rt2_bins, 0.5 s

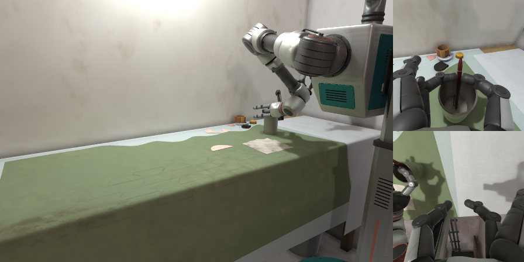R 469 -270 237, 0 0 -100, 0 -100 0, 23, tips 0 -22 145, 23 103 129, 0 19 147, -23 103 129. L 548 -82 114, 90 -33 -28, -34 -94 0, 6, tips 0 14 129, 23 -78 145, 0 -10 131, -23 -78 145. Base. Camera -470 1015 382, 82 -52 -25, -53 -85 1

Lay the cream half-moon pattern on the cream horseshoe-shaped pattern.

0 128 128 128 128 128 128 208 128 128 128 128 128 128 128 128 128 128 128 128 128 128 128 128 128 128 153 128 144 130 128 111 118 128 111 129 128 110 117 128 128 128
